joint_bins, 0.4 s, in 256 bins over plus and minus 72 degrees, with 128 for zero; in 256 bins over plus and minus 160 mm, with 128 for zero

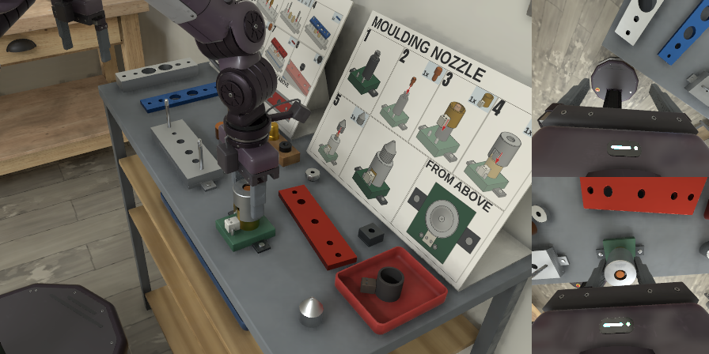R joints 25 131 -70 114 -42 20 -62, 192 -587 68, 0 0 -100, -48 -88 0, 49. L joints 115 8 -106 108 -71 19 -170, 374 -32 129, 0 0 -100, 0 -100 0, 110. Torso joints 720. Base. Camera -350 -953 611, 68 42 -60, 53 -85 1

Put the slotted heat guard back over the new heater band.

128 126 127 127 129 127 128 99 128 128 128 128 128 128 128 255 128 128 128 128
